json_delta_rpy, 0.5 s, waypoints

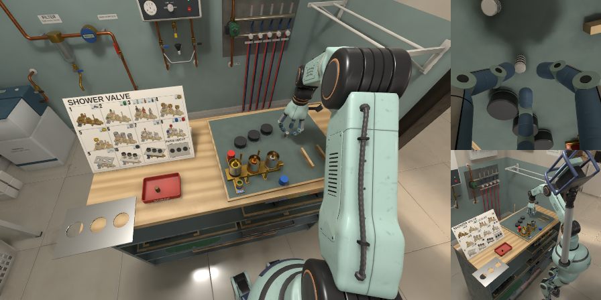R 526 -263 71, -1 0 -100, -68 73 1, 30, tips 0 -23 147, 20 11 147, -20 11 147. Base. Head -17 52. Camera 44 188 669, 59 -18 -78, -30 -96 0

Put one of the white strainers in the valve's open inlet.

{"arm": {"position": {"x": 7.9, "y": -0.9, "z": -32.6}, "rotation": {"roll": -0.1, "pitch": -0.1, "yaw": 0.0}, "thumb": {"thumb_x": 0.0, "thumb_y": -0.1, "thumb_z": 0.0}, "index": {"index_x": 0.0, "index_y": 0.0, "index_z": -0.1}, "middle": {"middle_x": -0.1, "middle_y": 0.0, "middle_z": 0.0}}, "base": {"forward": 0.0, "left": 0.1, "turn_left": 0.0}}
